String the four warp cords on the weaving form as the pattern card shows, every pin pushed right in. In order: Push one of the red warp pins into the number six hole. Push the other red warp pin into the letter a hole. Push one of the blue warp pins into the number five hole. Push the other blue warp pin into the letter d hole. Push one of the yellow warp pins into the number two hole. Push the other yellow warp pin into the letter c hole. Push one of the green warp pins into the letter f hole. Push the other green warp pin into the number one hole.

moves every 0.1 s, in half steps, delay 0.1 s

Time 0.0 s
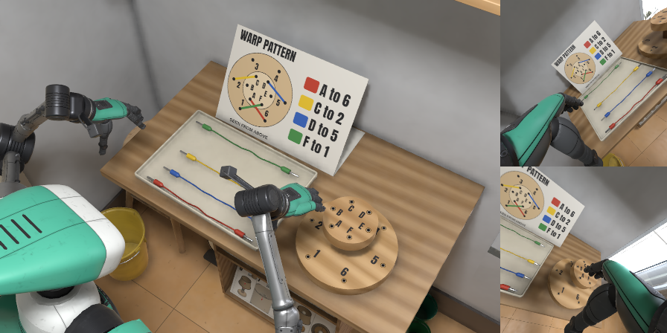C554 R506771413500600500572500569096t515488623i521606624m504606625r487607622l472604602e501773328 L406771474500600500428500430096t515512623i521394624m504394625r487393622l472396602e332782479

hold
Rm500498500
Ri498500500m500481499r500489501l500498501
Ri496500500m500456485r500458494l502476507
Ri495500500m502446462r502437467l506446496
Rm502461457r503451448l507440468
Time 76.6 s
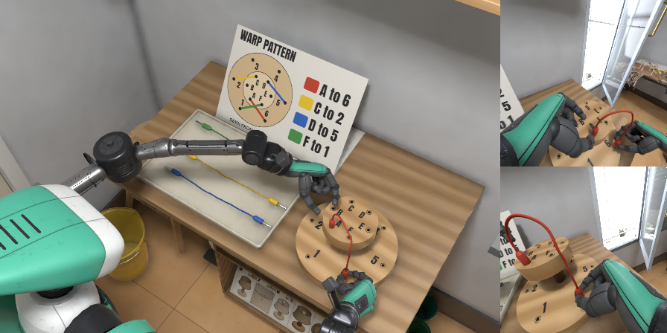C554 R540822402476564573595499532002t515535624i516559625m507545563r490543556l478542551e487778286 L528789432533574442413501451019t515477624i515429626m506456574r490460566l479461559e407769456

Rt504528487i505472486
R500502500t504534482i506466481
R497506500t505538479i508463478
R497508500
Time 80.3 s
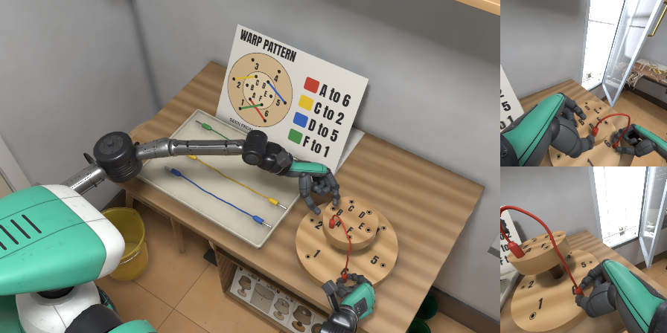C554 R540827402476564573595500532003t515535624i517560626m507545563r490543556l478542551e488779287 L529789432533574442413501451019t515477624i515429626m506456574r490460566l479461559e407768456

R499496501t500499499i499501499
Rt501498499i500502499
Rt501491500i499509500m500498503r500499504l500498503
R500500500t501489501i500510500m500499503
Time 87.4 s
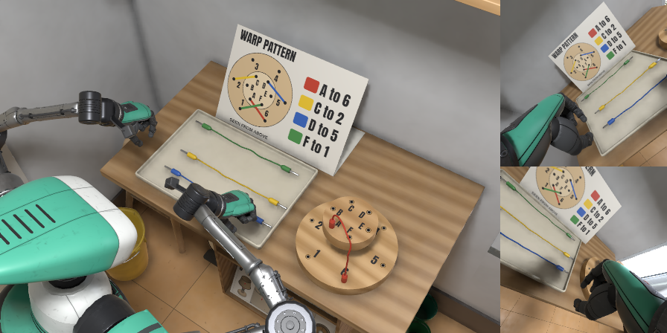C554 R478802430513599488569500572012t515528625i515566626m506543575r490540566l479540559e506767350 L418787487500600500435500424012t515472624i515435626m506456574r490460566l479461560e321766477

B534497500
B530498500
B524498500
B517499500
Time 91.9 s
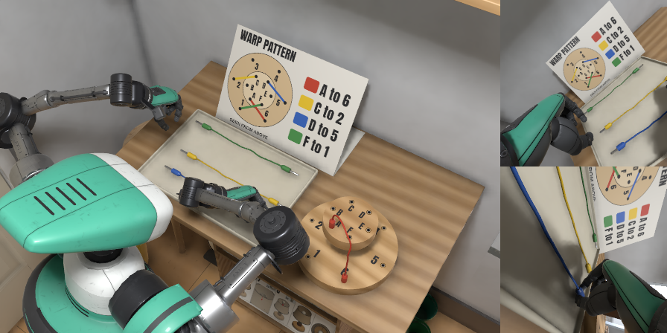C554 R487835452554575462558500581001t515535624i515560626m506544572r490540564l479540558e502761396 L432787499500600500435500424012t515472624i515435626m506456574r490460566l479461560e335766489

R498468504511500515500t502519493i504479492m500500497r500500497l501501498
R498470504515498519500t501512496i502486495m500500497r500500497l500500498
R498474504516498523500m500500497r500500497l500500498
R497478506518500526500t502512497m500500497r500501497l500500498
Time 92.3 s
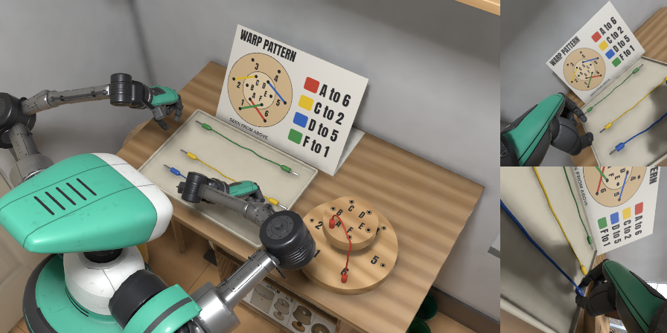C554 R486830453546583468558500582001t514536624i519559626m507544569r490540560l479540555e506758391 L432787499500600500435500424012t515472624i515435626m506456574r490460566l479461560e335766489

R497480503521500529500t503513496m500500497l500501498
R499484501520500531500
R499486501518500529500m500500497r499501498l500501498
R499488501520500528500
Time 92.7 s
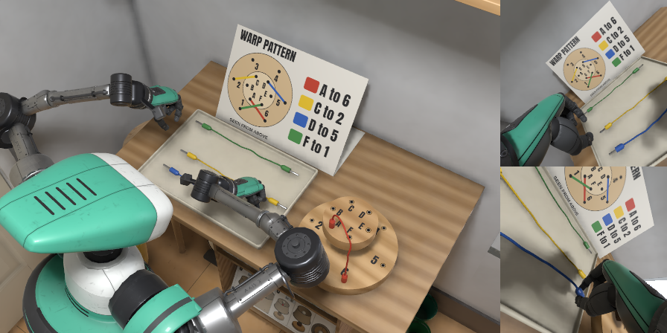C554 R485826454527594481557500582002t515534625i516559626m507544565r490541558l479541552e512759381 L432787499500600500435500424012t515472624i515435626m506456574r490460566l479461560e335766489

R499488501521500529500
R501490501521500529500m500501499r500502499
R501492501521500529500
R500494500521498529500
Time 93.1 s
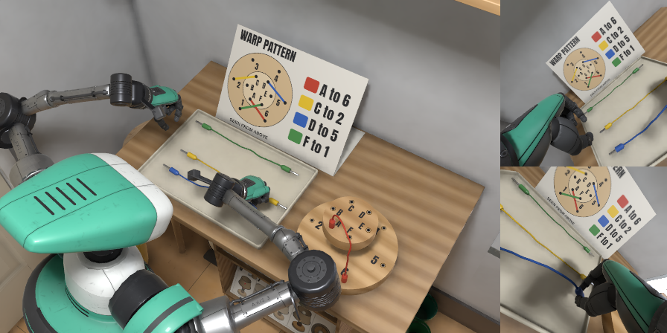C554 R484824455507600495557500582002t515534625i516559626m507544563r490542556l478541551e518762370 L432787499500600500435500424012t515472624i515435626m506456574r490460566l479461560e335766489

R499496499518498529500
R499496499518500529500
R499498499518500526500
R500498497517500522500t503515495i502486495
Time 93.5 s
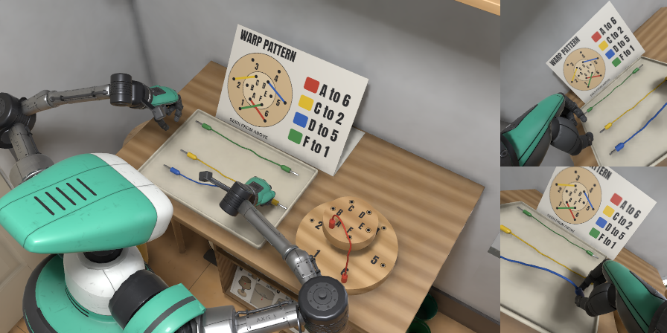C554 R483823456486599509557500582002t515534625i516559626m507545562r490543556l478541551e521767358 L432787499500600500435500424012t515472624i515435626m506456574r490460566l479461560e335766489

R503500497513500518500t503514496i502487496
R501500499508500512500t502514496
R500500500504500507500
hold
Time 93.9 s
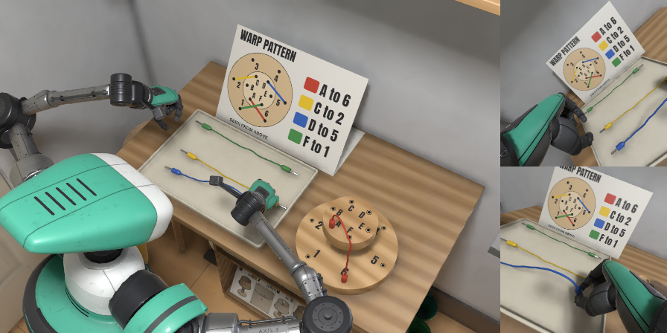C554 R482823456473594519557500582002t517535625i516559626m507545562r490543556l478541551e522771351 L432787499500600500435500424012t515472624i515435626m506456574r490460566l479461560e335766489

hold
hold
L500508497503500503500
L500518494507498507500
L499532493509496513500
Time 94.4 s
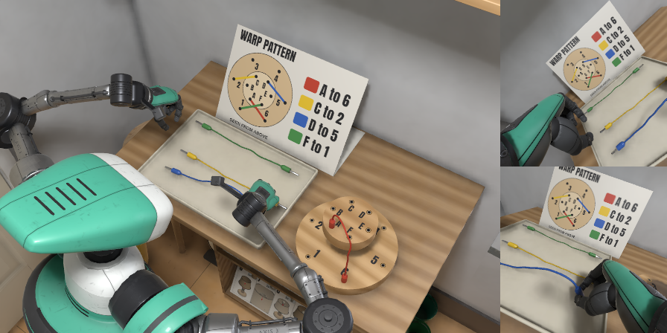C554 R482823456471594519557500582002t516535625i516559626m507545562r490543556l478541551e522772350 L432788499499600500435500424012t515472624i515435626m506456574r490460566l479461560e335766489

L499544493513496518500
L499556493514494522500
L499562490517492525500
L499564487520492525500
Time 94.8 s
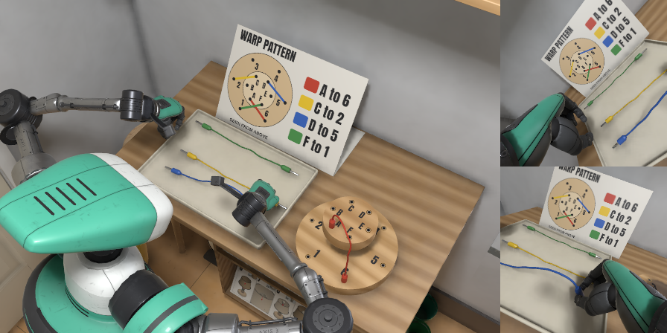C554 R482823456472594519557500582002t516535625i516559626m507545562r490543556l478541551e522772351 L431797498487599509437499422012t515472624i515435626m506456574r490460566l479461560e340766492

L499564487520494525500
L499564487518494526500
L498566486518494526500
L499564487519494524500e571504516
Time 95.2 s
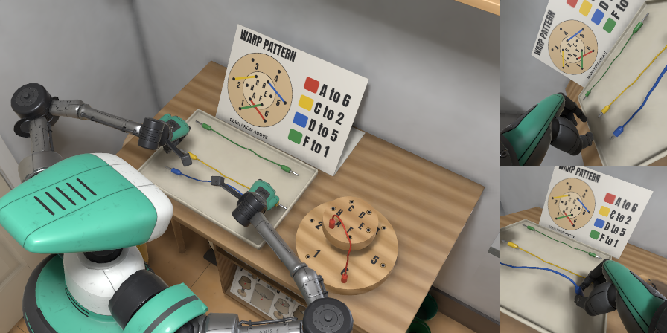C554 R482823456472594519557500582002t516535625i516559626m507545562r490543556l478541551e522772351 L430812495466591522442498418012t515472624i515435626m506456574r490460566l479461560e355767497

L498562489519492524500
L499554490516492523500e573502509
L499546490513494521500e568494504
L499534493511496515500
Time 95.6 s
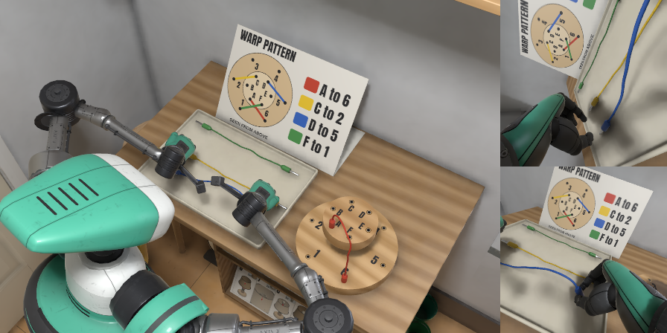C554 R482823456472594519557500582002t516535625i516559626m507545562r490543556l478541551e522772351 L429824493450581531447499415012t515472624i515435626m506456574r490460566l479461560e370767499

Rt500513496i502486495 L499526493509498510500e541496501
R500498500 L500512497
hold
hold
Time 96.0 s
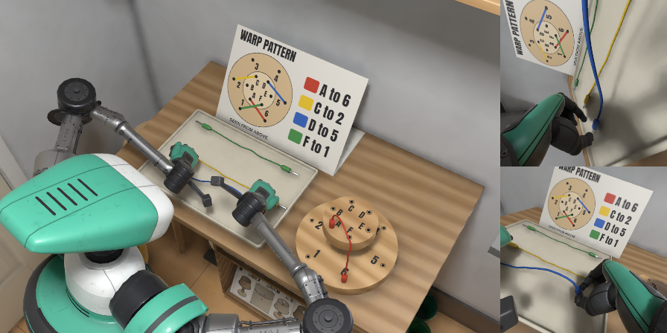C554 R482823456471594519557500582002t516535625i516559626m507545562r490543556l478541551e522772351 L429829493444575534448501414012t515472624i515435626m506456574r490460566l479461560e375767499

L499500499
hold
hold
L500500500
L500500500
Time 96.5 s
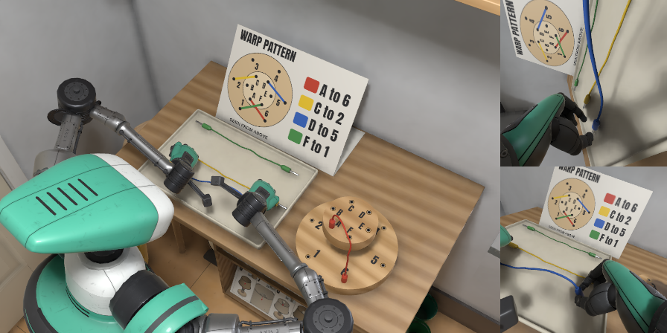C554 R482823456472594519557500582002t516535625i516559626m507545562r490543556l478541551e522772351 L429829493444576534448501414012t515472624i515435626m506456574r490460566l479461560e375767499

hold
L500500500
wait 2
L500504500e504494499
L499508499
L499512499e509490498
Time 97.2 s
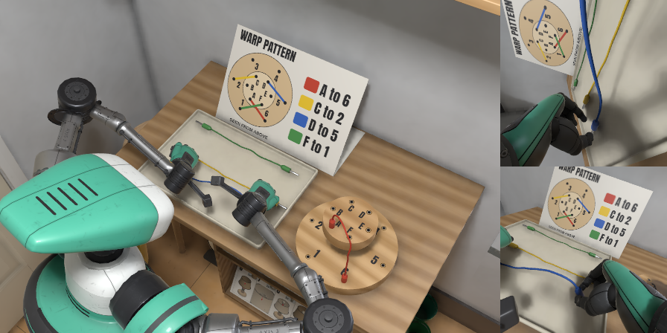C554 R482823456472594519557500582002t516535625i516559626m507545562r490543556l478541551e522772351 L429830493444576534448501414012t515472624i515435626m506456574r490460566l479461560e375766499

L499516499499500501500
L500516500
L500518500
L501514501
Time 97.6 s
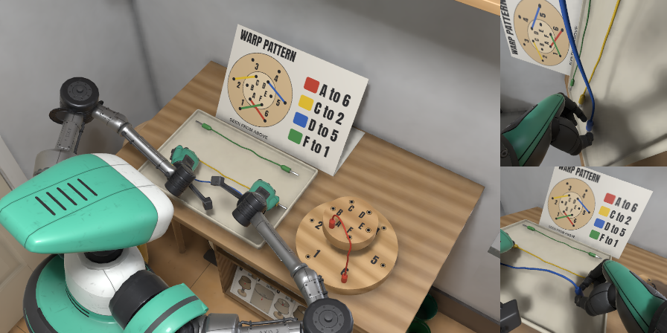C554 R482823456471594519557500582002t516535625i516559626m507545562r490543556l478541551e522772351 L429833492444575534448500414012t515472624i515435626m506456574r490460566l479461560e377766499

L501510501
L500504500
hold
hold
hold
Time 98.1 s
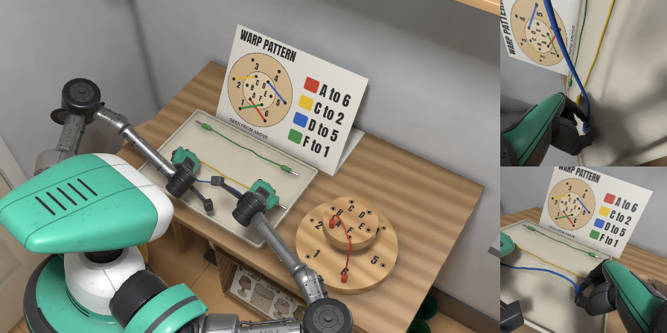C554 R482823456472594519557500582002t516535625i516559626m507545562r490543556l478541551e522772351 L429835493444575534448500414012t515472624i515435626m506456574r490460566l479461560e377767499

Lt500496501i501506500
hold
Lt500495500i501507500
Lt500494500i501507500
Lt500494500i501507500
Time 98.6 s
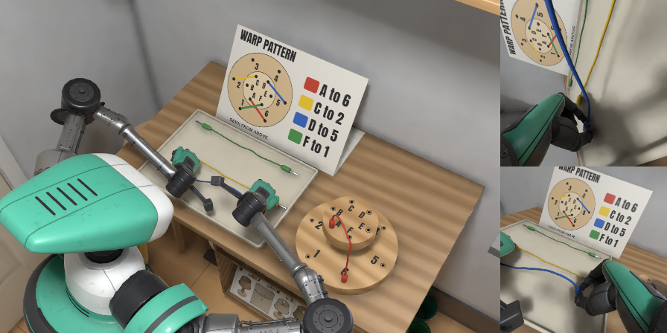C554 R482823456472594519557500582002t516535625i516559626m507545562r490543556l478541551e522772350 L429835493444575534448500414004t515467625i515439627m506456574r490460566l479461560e377767499

Lt501499499i501505498
Lt501491497i502512496m500500499r500500498l500500499
Lt502483493i504519492m500500497r500500497l500500497
Lt502477491i504522490r500500497
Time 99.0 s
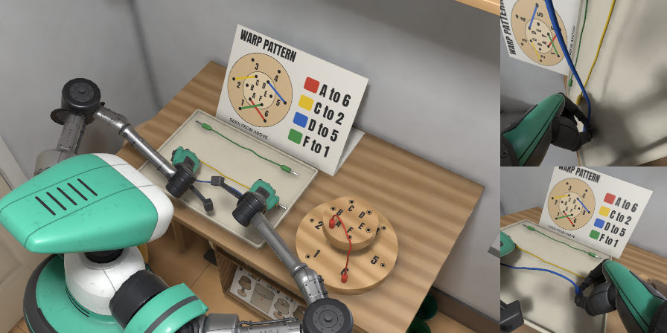C554 R482823456472594519557500582002t516535625i516559626m507545562r490543556l478541551e522772350 L429835493444575534448500414003t515467625i516442626m506456574r490460565l479461559e377767499

Lt502479492m500500497r500500497l501500497
Li502523490m500500497r500500497
Lt504480493m500500497r500500497l501499498
Lt506480493m500500497r500500497l500500498
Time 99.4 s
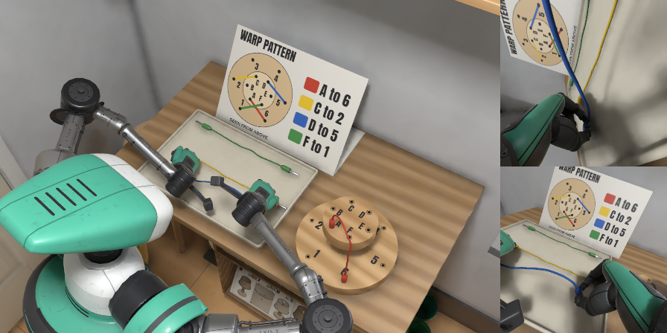C554 R482823456472594519557500582002t516535625i516559626m507545562r490543556l478541551e522772351 L429834493444575534448500414001t512465624i518442626m506456569r490460561l479461556e377766499

hold
Lt506479492i504522491m500500497r500499497l500500498
hold
Lt503481493i503519492m500500497l500499498
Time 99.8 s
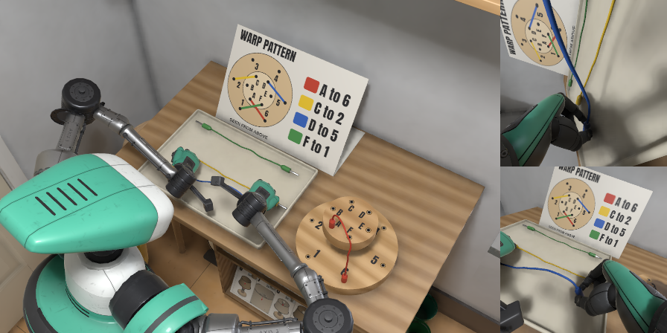C554 R482823456472594519557500582002t516535625i516559626m507545562r490543556l478541551e522772350 L429835493444575534448500414002t516466624i516442626m507456566r491459558l479460553e377767499

Lt503479492i504522491r499499499
Lm500499498r499499499l500499499
Lt503478492l500499499
Lr500499499
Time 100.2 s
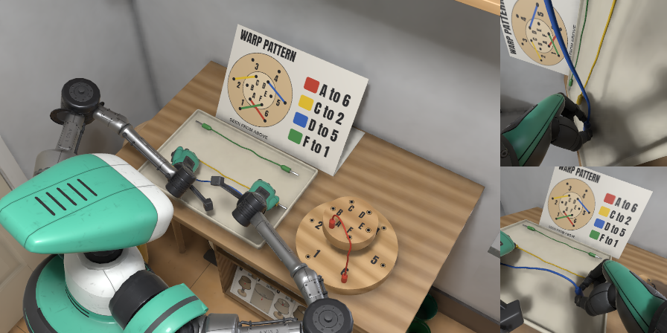C554 R482823456472594519557500582002t516535625i516559626m507545562r490543556l478541551e522772351 L429834493444575534448500414002t516466624i518442626m507455563r490458557l478459551e377767499

hold
hold
hold
R501492499 L503494497497502497500e497490500
R504482499503502500500t501515495i502486495e500488494 L507482496496502496500t505474489i503527487r500499500
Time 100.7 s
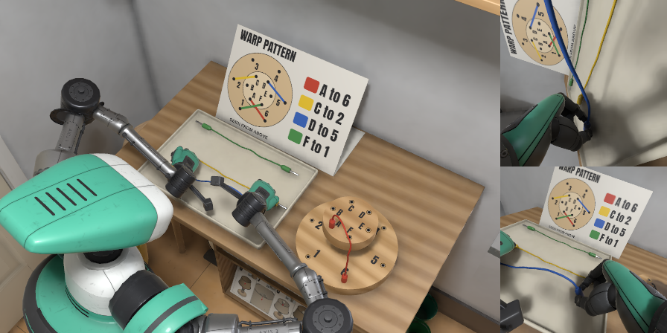C554 R482823456472594519557500582002t516535625i516559626m507545562r490543556l478541551e522772351 L429834493444575534448500414002t515466624i519442626m507455563r490458556l478459551e377767499

R506468497503504500500 L512466495493502493500t505476490i502525488l500499500
R507454496504504502500 L515454492491502490500t505483494i501517493m500500499r500499499
R510450493504506504500 L518450490488504487500t503487496i502513496
R514444495504508504500 L525448489487506485500t501487496i502513495
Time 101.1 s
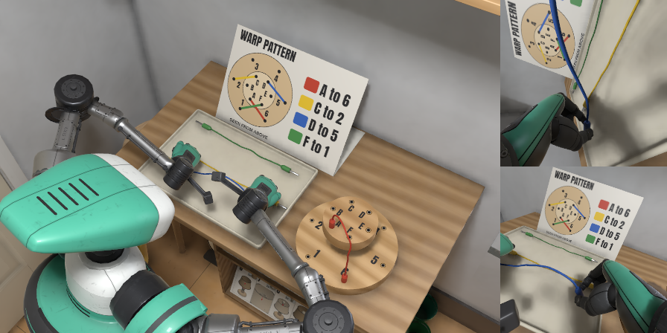C554 R484816455471593522559499581002t516535625i516559626m507545562r490543556l478541551e522769349 L432827491449581531447499415002t518466624i516442626m507455562r490457556l478458551e374763499

R520440495507510505500 L529448487485504484500t500487496i502514495
R527440494508512506500 L535450485484504485500
R530442492508512506500 L539450484484506485500
R532442490507512505500 L541452482484506482500
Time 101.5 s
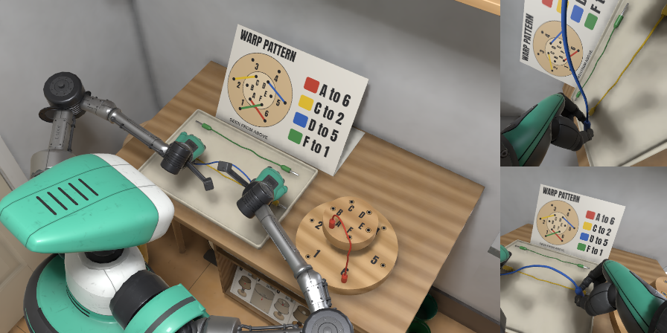C554 R488803454470591529565497576002t516535625i516559626m507545562r490543556l478541551e522766344 L439817488460589523443496418003t518466624i516442626m507455562r490457555l478458551e371760499

R530444489507512505500 L541456482484504482500e497482497
R529448490507512507500 L542460484484504482500
R530450489508512506500 L543462482484506482500t499486496
R533456489507512505500 L543466482484506482500
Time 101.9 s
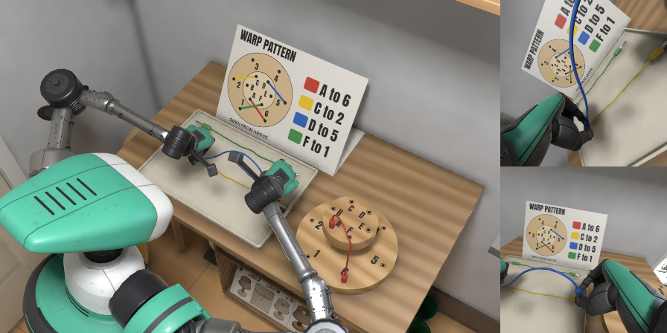C554 R495791453469588537572496570002t516535625i516559626m507545562r490543556l478541551e521763338 L448808484473595513440494421003t518466624i516442626m507455562r490457555l478458551e371757498

R536458489507512505500 L546462485484504482500
R539464489507512505500 L546462485484504482500
R543466485507510505500 L546462483485506484500
R548468484507510505500 L545460481485506484500
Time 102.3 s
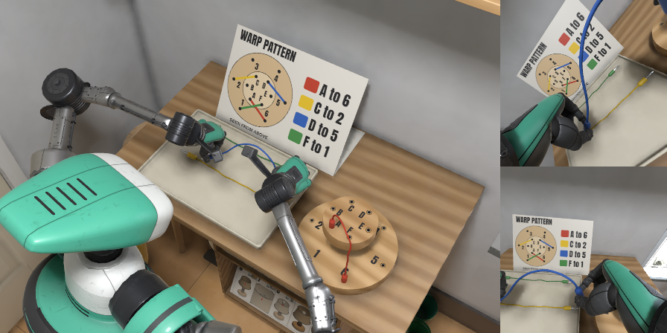C554 R503783450469584544578496563002t516535625i516559626m507545562r490543556l478541551e520763333 L459800480485599503436492424003t517466625i516442626m507455562r490457555l478458551e372756498

R553468484507510505500 L549460480485504484500
R556468484507510505500e495502488 L551462479485504484500e523488496
R556472482505510506500e494498476 L552464480487504482500
R555476480507510505500 L552466480487504482500
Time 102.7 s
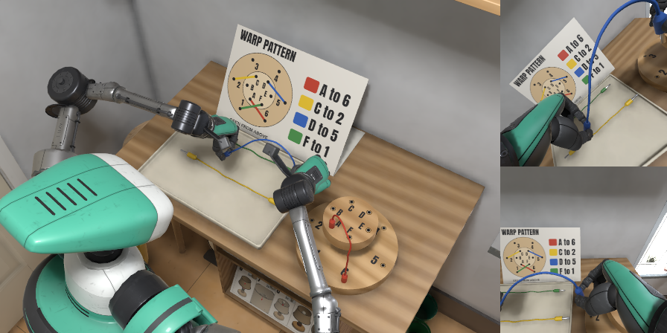C554 R514776447470581550582496557002t516535625i516559626m507545562r490543556l478541551e519763328 L470792475496600493432492427003t516466625i516442626m507455562r490457555l478458551e377754497

R556474479507510505500 L553466482485506484500
R555476477506508503500 L555466480485506484500
R554482476506508503500 L558470478485504484500t500485495i503516495e530494494
R554486476507510505500 L559474476485504484500t500482494i503518493
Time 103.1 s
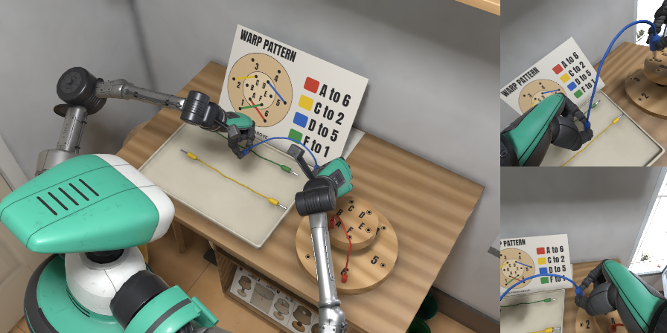C554 R526771443471578556586496551002t516535625i516559626m507545562r490543556l478541551e518764323 L482785471507598482429492430003t516466625i516442626m507455562r490457555l478458551e383754496

R551488473507510505500 L559480476488504484500t500485495i503516494
R548494470506510503500 L559486476487504485500t500482494i503518493
R550496469506510503500 L558486475485504484500t501479492i504521491
R548498467504508504500 L558488475485504484500t502477491i504523490
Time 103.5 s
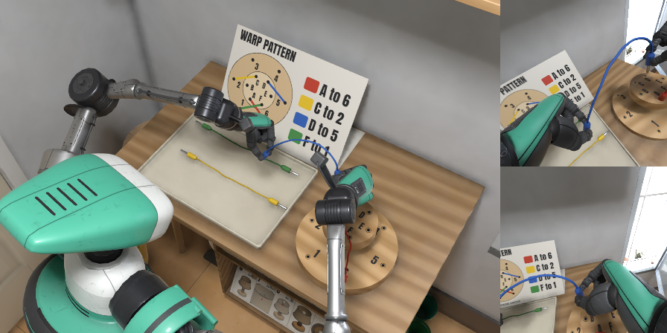C554 R537769437473574561589496545002t516535625i516559626m507545562r490543556l478541551e516765318 L495781465517594472426493433002t515466624i516442626m507455562r490457555l478458551e390754495

R546502464504508504500 L557492473488504484500t503474489i504526488
R546508464506508503500 L557492473489504485500t504472488i505528486e533504489
R546512464506508503500 L558492472488504487500
R546514467504506502500 L558492472488504487500
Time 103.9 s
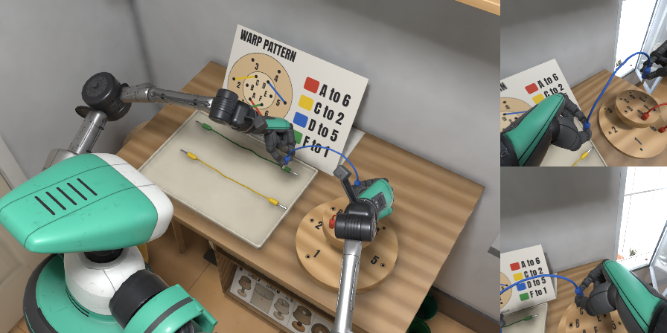C554 R547770430474571565592497539002t516535625i516559626m507545562r490543556l478541551e514767313 L508779459525589463423495436002t514465624i516442626m507455562r490457555l478458551e398756493

R546518467503506503500 L558496472487504485500t505472488
R546518464504508504500 L561494472488502484500
R545520460506508503500 L560498471489502485500
R543524458506508503500 L555500469488504487500e536510483
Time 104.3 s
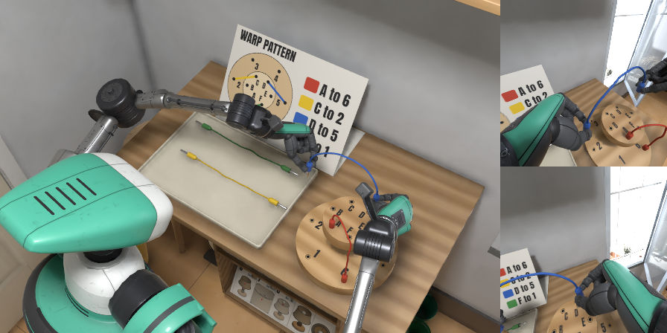C554 R557774423476569569594499534002t516535625i516559626m507545562r490543556l478541551e511769308 L521778453533583454421497439002t514465624i516442626m507455562r490457555l478458551e406759490

R539524460504506502500e487512479 L551502470489504488500
R533526468503506503500 L545502473491502490500
R524516476 L535494479493502490500t504475490i504525489
R514518482501504501500 L522504486495500494500t505474488i505527487
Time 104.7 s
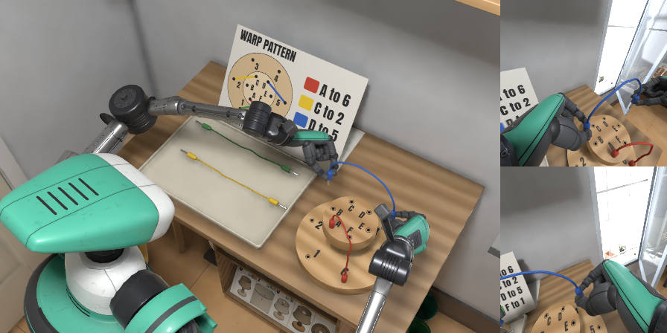C554 R565779415478566572595500530002t516535625i516559626m507545562r490543556l478541551e508771304 L532777446537576447419499441002t514465624i516442626m507455562r490457555l478458551e414760485

R506508492 L512500495t505475490i504525489
L504498499499500499500t504483494i503517493
Lt503487496i502513495
hold
